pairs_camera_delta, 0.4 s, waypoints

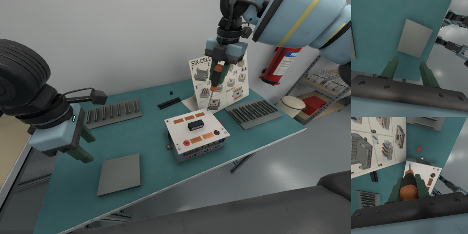R 154 -144 437, 1 67 74, 72 51 -47, 29. L -232 82 312, 0 69 73, 35 68 -64, 52. Base. Head -9 47. Camera 478, 0 -68 -73

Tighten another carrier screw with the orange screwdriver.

R: position x=-2 y=-1 z=+1 rotation rx=-0.3 ry=-28.3 rz=-30.3 grip=-29 | L: position x=+0 y=+1 z=+0 | base forward=+0 left=+0 turn_left=+0.0
